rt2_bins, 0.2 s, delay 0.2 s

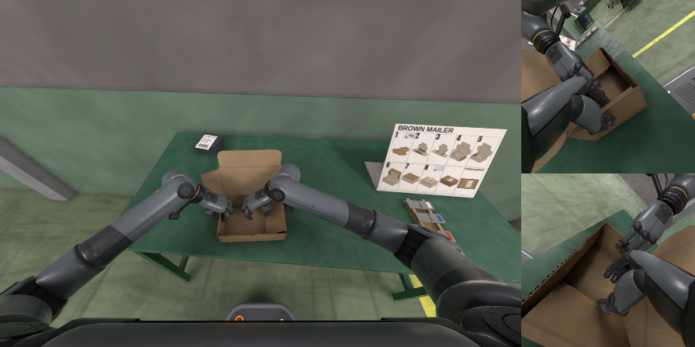R 451 7 53, 0 -7 -100, -4 100 -7, 44, tips 17 17 123, 26 78 125, 6 78 124, -15 78 121. L 435 148 59, 0 0 -100, -1 100 0, 3, tips 17 -37 123, 24 -57 124, 6 -57 124, -13 -57 120. Base. Head 0 49. Camera 126 -1 667, 66 0 -75, 0 -100 0

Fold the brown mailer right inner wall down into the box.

0 128 126 126 125 128 128 135 128 128 128 128 128 128 128 128 128 128 128 128 128 128 128 128 128 128 255 128 128 128 128 128 128 128 128 128 128 128 128 128 128 128 128 128
